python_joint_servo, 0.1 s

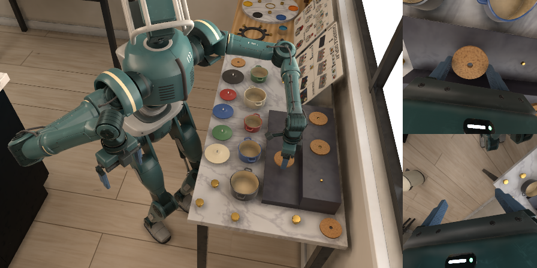R joints 46 92 -12 126 -67 116 -140, 275 -382 349, 0 0 -100, 0 100 0, 110. L joints 87 36 -104 83 89 -74 76, 519 193 89, 0 0 -100, -47 88 1, 78. Torso joints 426. Base. Camera 856 -675 1216, -45 49 -75, 73 68 1
right.servo_j([0.803, 1.604, -0.215, 2.198, -1.178, 2.023, -2.441])
right.gripper.move(0.110)
left.servo_j([1.513, 0.622, -1.818, 1.453, 1.556, -1.294, 1.324])
left.gripper.move(0.078)
torso.move(0.426)
base.move(0.000, 0.000, 0.000)

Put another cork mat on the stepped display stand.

right.servo_j([0.796, 1.626, -0.227, 2.201, -1.177, 1.996, -2.453])
left.servo_j([1.453, 0.585, -1.821, 1.393, 1.525, -1.247, 1.312])
left.gripper.move(0.075)
torso.move(0.429)
